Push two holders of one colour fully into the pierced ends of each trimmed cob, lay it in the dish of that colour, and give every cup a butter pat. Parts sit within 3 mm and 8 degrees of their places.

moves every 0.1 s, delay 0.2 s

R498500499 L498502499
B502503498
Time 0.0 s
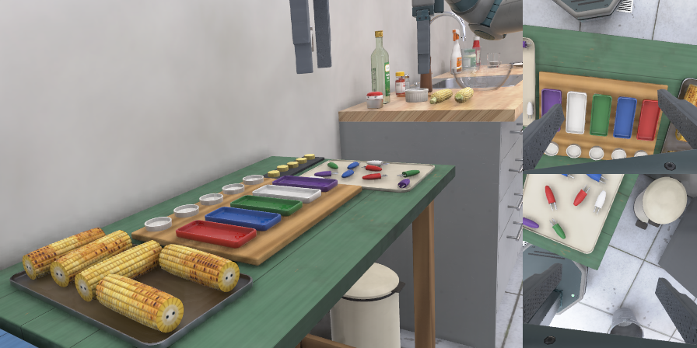C516 R598528549499600500534500594128e656499589 L522516451500600500467500406128e517471367

R498501499 B506511494
B512521487
L496502497 B519531481
B525540476
B529548472
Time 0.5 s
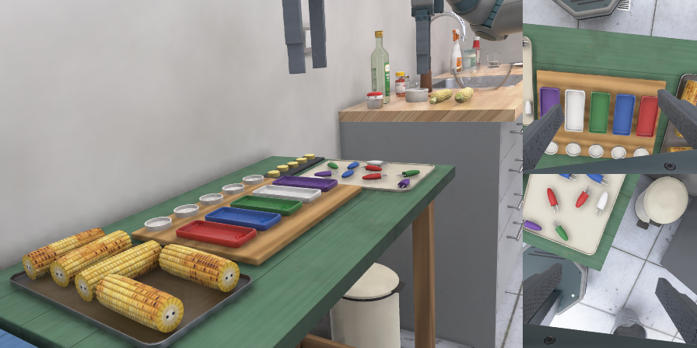C516 R597528547499600500536501593128e655499586 L519516451500600500465500406128e513471366

B532553468
B535555465
B537557463
B535556466
B531553470
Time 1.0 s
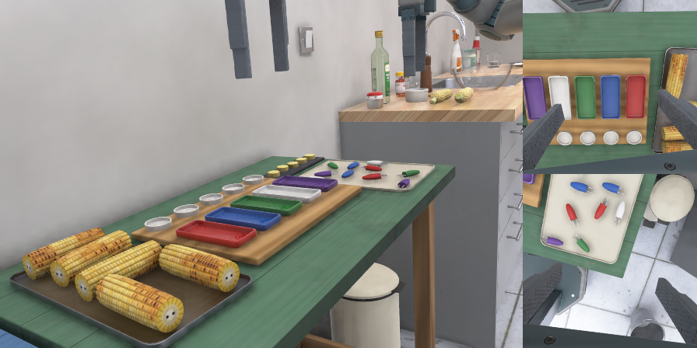C516 R586528533499600500547500588128e649499567 L498516447500600500454500411128e484471363

B528547472
B523539475
B518529480
B512520487
B506511494
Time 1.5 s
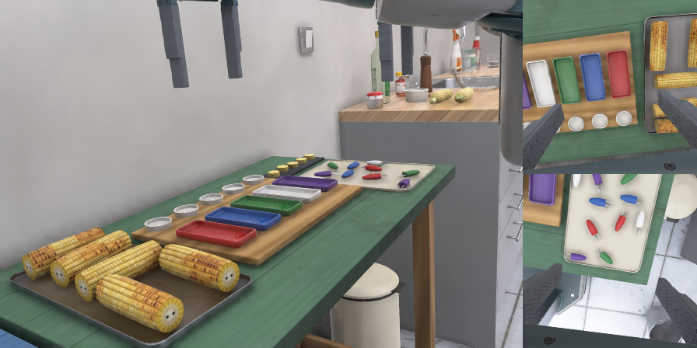C516 R575528522499600500556500583128e647498547 L477517446500600500445500417128e455470367

hold
hold
hold
hold
hold
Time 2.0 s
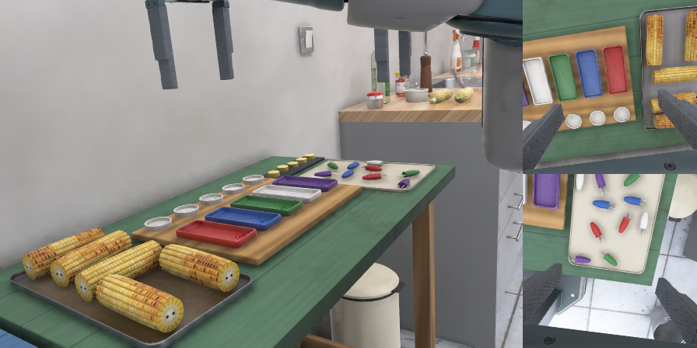C516 R572528521500600500557500582128e645498543 L474517446501600500444500417128e449470368

hold
hold
hold
hold
hold
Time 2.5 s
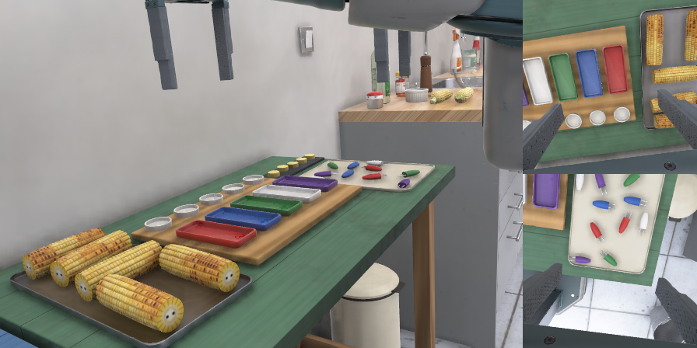C516 R572529521500600500558500582128e644499544 L474517446501600500444500417128e449470367

hold
R498504501501501501460 L499506494500500500460e499498495
R497511503501502502460e507499498 L498514489500501500460e497496487
R495524507503504503460e515499495 L497528479500502500460e493505478
R493535510504506504460 L496540471500502500460
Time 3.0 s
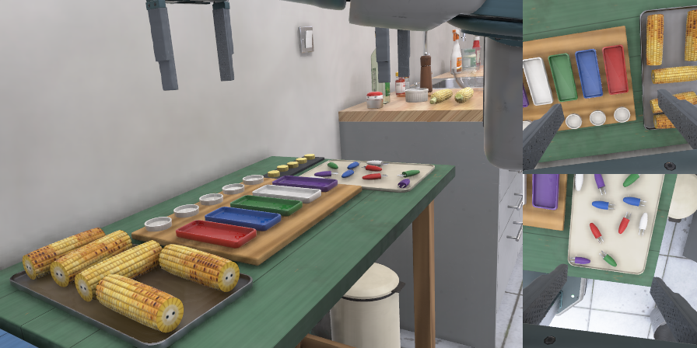C516 R572529521499600500558500581098e645499544 L474518446500600500443500418113e449470367

R491543513505508505460 L493550464500502500467
R490547514505508506487 L491555462500502500500
R490548515506508506500 L491557462500503499500
R491548515506508506500 L493557462500503499500
R491548515506509506500 L493556462500503500500e493534461
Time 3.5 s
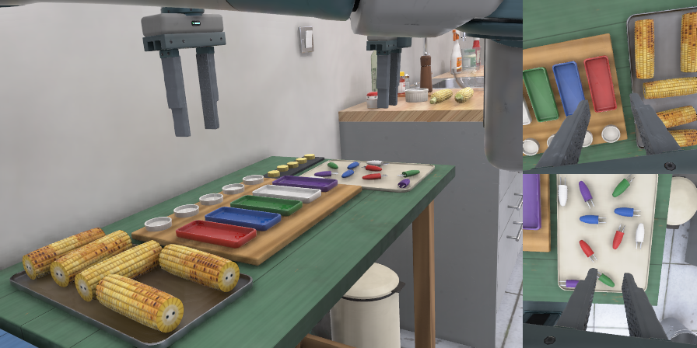C516 R569546527493600506566500575035e652500541 L472538433500600500441500419055e445477354

R490548516506509506500e505506497 L492555462500503500500e496531462
R490547516506508506500e504514497 L493553463500503500500e498532463
R491543515506507506500 L494549466e500536465
R493535511505506505500 L496539473500502500500
R495525508504505503500 L497527481
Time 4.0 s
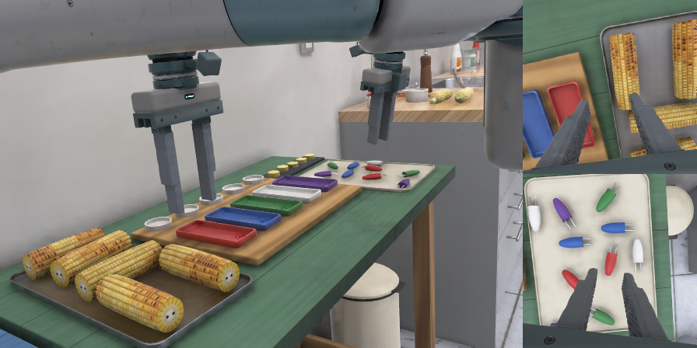C516 R564568534486598515575500566035e656504540 L469562417501600500437500422055e443492337

L498514489
R499505501
hold
hold
hold
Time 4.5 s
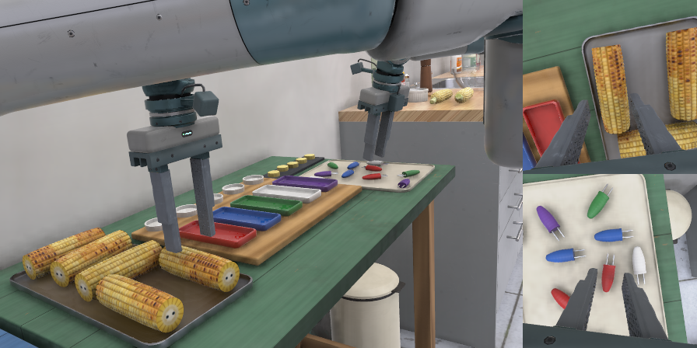C516 R562576537484597520578501562035e656508539 L468572410501600500436500423055e444501329

hold
hold
R501498498
L501499498
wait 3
R499507500 L498502498
R498514500501500500490 L496505497501501500500
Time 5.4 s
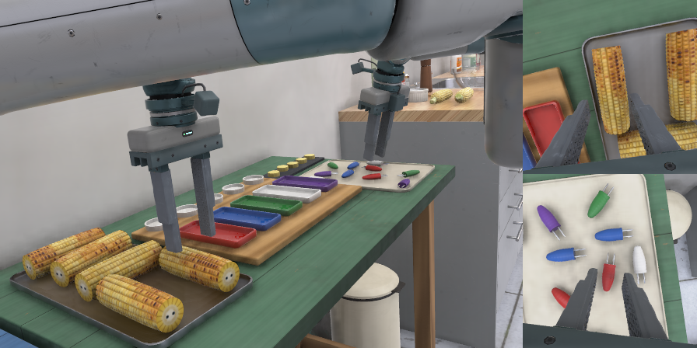C516 R562576536484597520578501562035e656508539 L468571410501600500436500423055e444501329

R498519500 L496512496
R499517499 L497517497
R500512499 L499521498
R500507499 L500521498
L500516499
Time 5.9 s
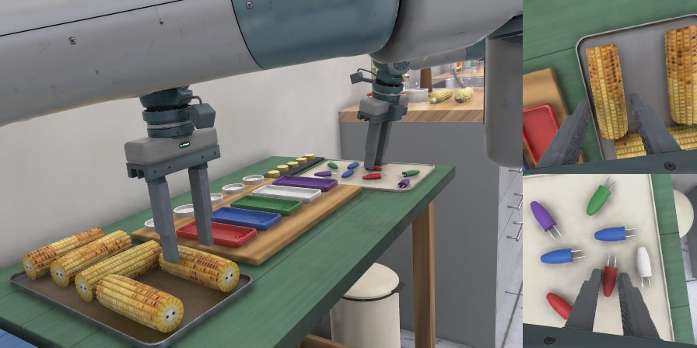C516 R562583537484597520578500562025e655510539 L467576409501600500435501424055e444503327

R500500500500500501475 L500510499
L500505499
hold
hold
L500499499500500500460
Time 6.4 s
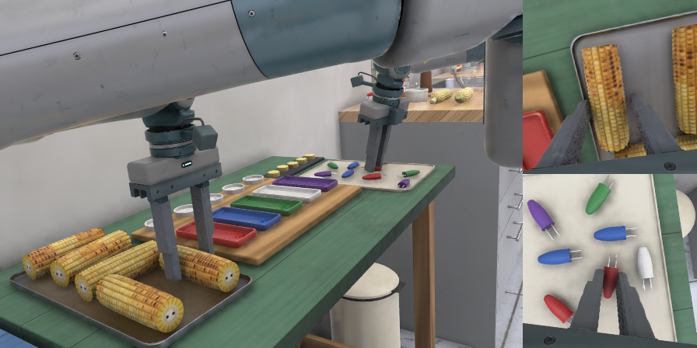C516 R562584537483596520578501562018e655511539 L467582409501600500435501424055e445506327

L500499499500500500460
L500499499500500500460
L500499499500500500490
L500499499500500500490
L500499499500500500490
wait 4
R499491496 L500491499
R496481492500499500500 L500482499
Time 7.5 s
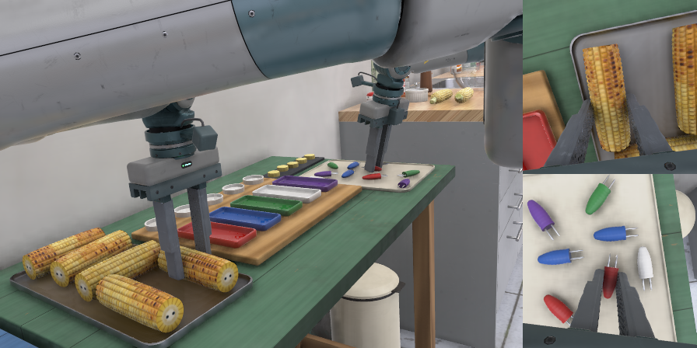C516 R562584537483596520578501562018e655511539 L467582409500600500435501424044e445507327

R485468479500498500500 L500469502
R474460465500497500500 L502460507
R462455449500495499500 L505458523500499500500
R454455440500494499500 L508462540500498500500e498479547
R450464434500493499500e403518515 L511475561500497500500e500485566
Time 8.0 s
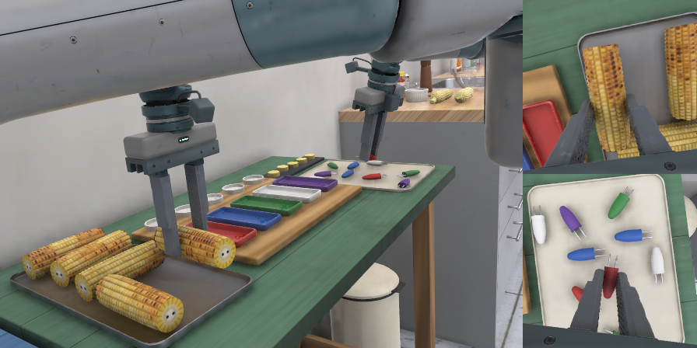C516 R557575531482596520577501564018e650512540 L467573410500600501435501424044e444502328

R449475433500493500500e400500511 L513487574500497500500e506491578
R450486432500493500500e401481506 L515495581500496500500e511497583
R450492431500493500500e403469501 L515496582501496500500
R451496430499493500500e404467492 L514496581502496501500
R451497429499493500500e404472482 L512496577502496501500
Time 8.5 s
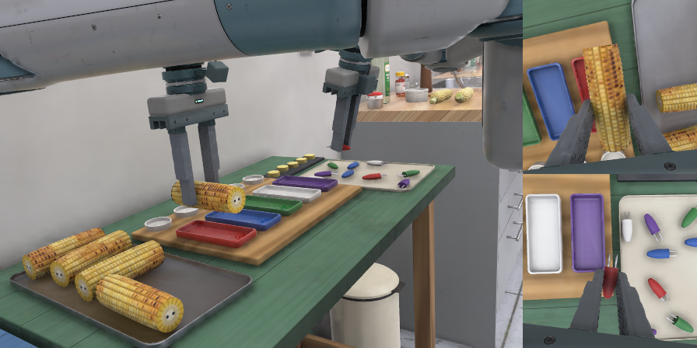C516 R537561503481596519571500571018e611515544 L470564436501600499438500421044e444496356

R452499430499493500500e407472473 L509497561
R452500432499493501500e414480467 L507498542501498501500
R449501437499494501500 L504498521
R448502443499494501500 L502498508
R456501456500495501500
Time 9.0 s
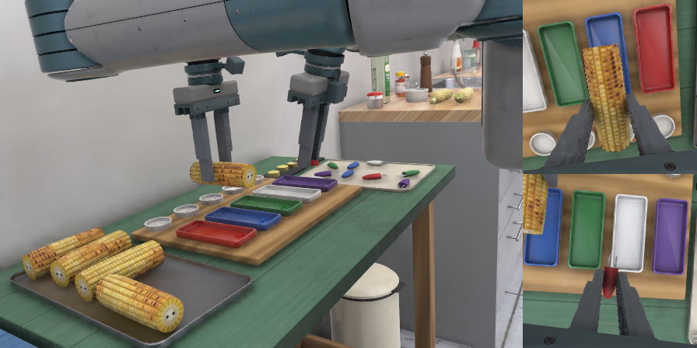C516 R515561470479596517562500578018e568502534 L473563468501600499443500418044e453495384

R469501470500496501500
R483500484
R493500493
R498499498
hold
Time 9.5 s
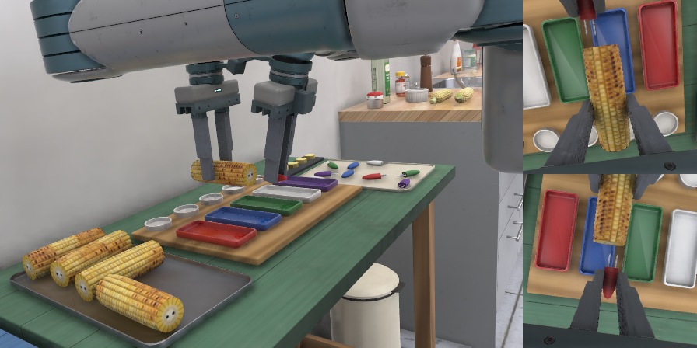C516 R500562454478596515558500582018e548502520 L473562469500600500443500418044e454496387

hold
hold
R495495499
R491492500
R490492501
R493496502
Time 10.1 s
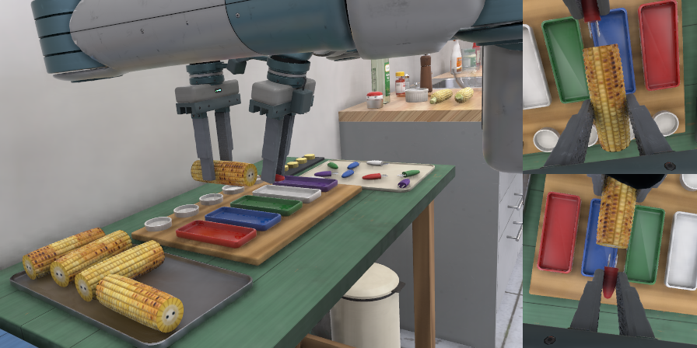C516 R499561454478596515558501582018e547502520 L473562469500600500443500418044e454496387

R496500502
R498503502
R498504502 L502499499500500499500
R496504503
R491501507501500502500 L503498498
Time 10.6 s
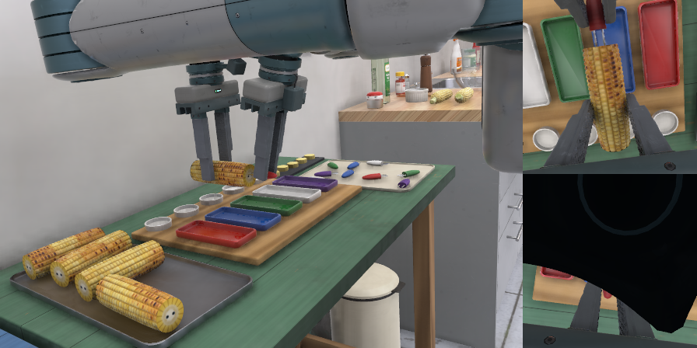C516 R496560454478596515557501582018e546501519 L473563469499600501443500418044e453496386

R487498510502500503500
R486497511503500504500
R488498510503500504500
R491498507
hold
